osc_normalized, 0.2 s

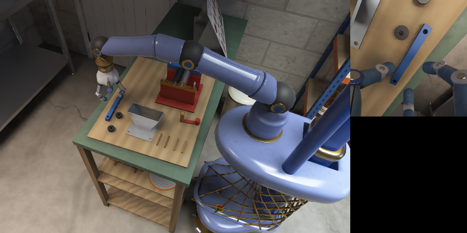R 697 75 102, -1 -1 -100, 100 9 -1, 49, tips 0 -32 146, 28 16 147, -28 16 146. Base. Camera 216 706 938, 17 -59 -79, -93 -35 6

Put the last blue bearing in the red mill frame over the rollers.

[0.002, 0.002, -0.054, 0.011, 0.006, 0.006, 0.31, 0.000, 0.000, 0.000, 0.000, 0.000, 0.000, 0.000, 0.000, 0.000, 0.000, 0.000, 0.000]
